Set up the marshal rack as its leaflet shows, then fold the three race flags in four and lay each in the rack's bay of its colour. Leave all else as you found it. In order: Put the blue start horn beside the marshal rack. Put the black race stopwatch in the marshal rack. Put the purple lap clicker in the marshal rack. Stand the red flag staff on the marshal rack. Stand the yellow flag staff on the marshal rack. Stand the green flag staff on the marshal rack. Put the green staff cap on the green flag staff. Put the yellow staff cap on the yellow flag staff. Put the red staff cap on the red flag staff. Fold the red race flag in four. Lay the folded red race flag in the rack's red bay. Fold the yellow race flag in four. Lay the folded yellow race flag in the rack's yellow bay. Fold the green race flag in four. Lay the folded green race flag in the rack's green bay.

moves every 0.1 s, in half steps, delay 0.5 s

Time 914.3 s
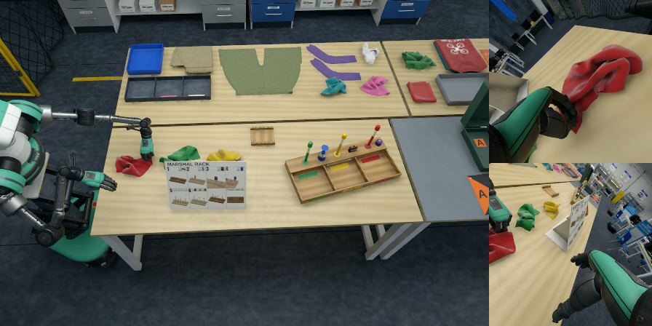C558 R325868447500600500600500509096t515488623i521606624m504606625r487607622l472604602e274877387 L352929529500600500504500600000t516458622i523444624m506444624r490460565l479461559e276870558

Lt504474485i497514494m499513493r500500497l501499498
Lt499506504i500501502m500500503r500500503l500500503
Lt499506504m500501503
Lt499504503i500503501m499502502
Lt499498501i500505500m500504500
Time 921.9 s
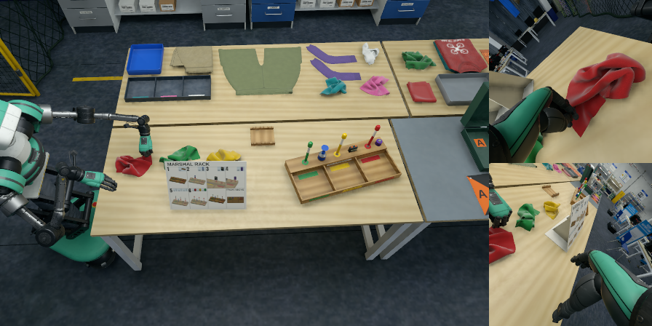C558 R325868447500600500600500509096t515488623i521606624m504606625r487607622l472604602e274877387 L352923529500600500498500600000t515444620i523452625m505459620r490458560l478459554e274871562

L494478503500466500500t500523507i500489502m501482507l500500501
L494478503500466500500i501490502m501482508l500500501
L496480504500466500500t500524507i501488502m501479508
L496484504500466500500i501489503m501484509
L496490502500466500500t500526507i502488503m501481508
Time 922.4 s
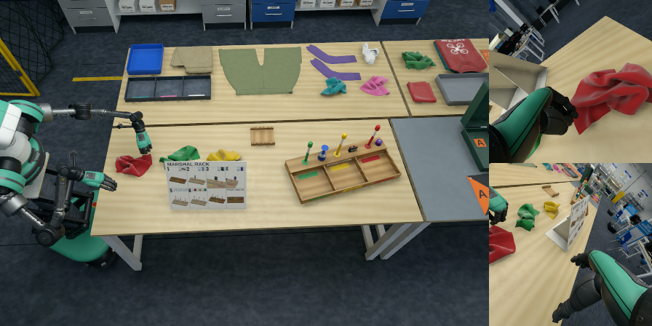C558 R325868447500600500600500509096t515488623i521606624m504606625r487607622l472604602e274877387 L350917530500600500469500595000t515445617i524449623m505457617r490460565l478460558e266874572

L496494500500466500500t499525508i501489503m501480509
L498496500500466500500t498519505i499493501m501483506
L498496500500466500500t499505501i499498500m500495501
L496496498500466500500t500506500i499495500m500494500
L496496498500466500500t500503500i500498500m500497500
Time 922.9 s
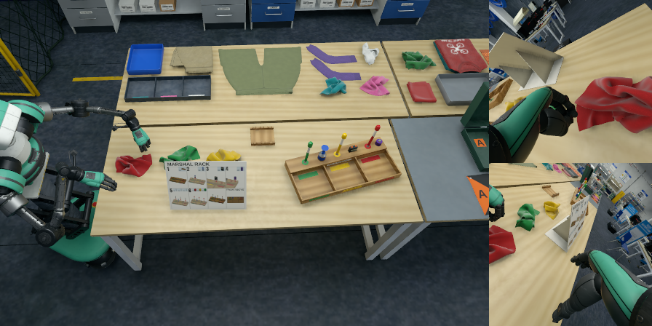C558 R325868447500600500600500509096t515488623i521606624m504606625r487607622l472604602e274877387 L349912531500600500442500581000t516446617i524446623m505456616r490460566l478460559e260876578

L496496498500464500500t500505500i500496500m500495500
L496496498500464500500t500501500i500499500m500499500
L496496498500466500500t500506500i500494500m500494500
L496496498500466500500t500502500i500497500m500497500
L498496498500466500500t500506500i500494500m500494500
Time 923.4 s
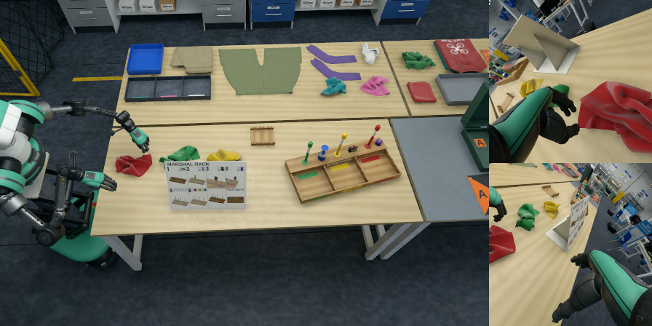C558 R325868447500600500600500509096t515488623i521606624m504606625r487607622l472604602e274877387 L348911531500600500420500560024t515472624i524433625m506434625r490460566l478460559e255877581

L498496498502466500500t500501500i500499500m500499500
L498498500502466500500t500507500i500495500m500495500
L498498500500466500500t500502500i500499500m500499500e503502494
L496498500500466500500t500507500i500494500m500494500
L496496498500466500500t500501500i500499500m500499500
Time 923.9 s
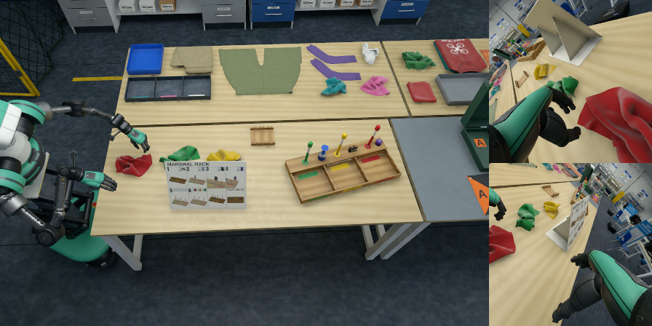C558 R325868447500600500600500509096t515488623i521606624m504606625r487607622l472604602e274877387 L347910531500600499406500533035t515477624i524428625m506428625r490460566l478460559e253879581

L498498498500468500500t500506500i500494500m500494500
L498498498502472500500t500510500i500491500m500491500
L498500500502482500500t500515500i500485500m500485500
Lt500513500i500488500m500488500
L500500500
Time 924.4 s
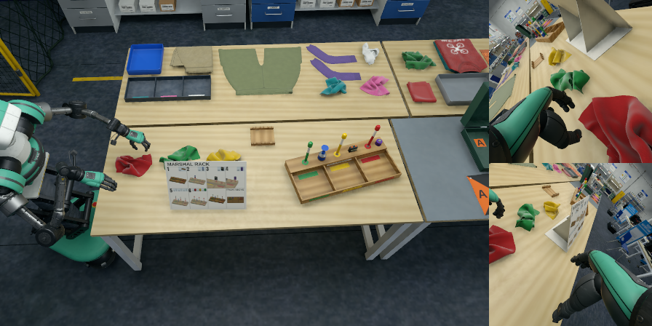C558 R325868447500600500600500509096t515488623i521606624m504606625r487607622l472604602e274877387 L347910530500600499400500503047t515484624i524422625m506422625r490460566l478460559e254880579

hold
hold
Li500499500
Lt501502500i499497500m500498500r500500502l501501501
Lt501505500i498493500m499495500r499500519l502503508
